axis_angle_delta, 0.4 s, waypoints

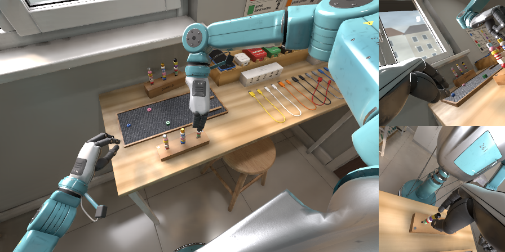R 439 -225 101, 0 2 -100, -84 54 1, 11, tips 15 28 124, 15 66 125, 6 43 74. L 519 21 55, 50 -64 -59, -54 30 -78, 2, tips 15 -38 124, 21 -55 125, 4 -56 125. Base. Camera 164 -36 528, 52 -29 -80, -49 -87 0

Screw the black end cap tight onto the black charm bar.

right position: -0.1 0.2 0.0; rotation: -0.38 -0.02 -0.92 0.2; gripper: 0.6; thumb: 0.0 0.4 0.0; index: 0.0 -0.4 0.0; middle: 0.0 0.0 -0.1
left position: 0.0 0.0 0.0; gripper: 0.2; thumb: 0.0 0.0 0.0; index: 0.0 -0.1 -0.1; middle: 0.0 0.1 0.0
base: 0.0 0.1 0.0
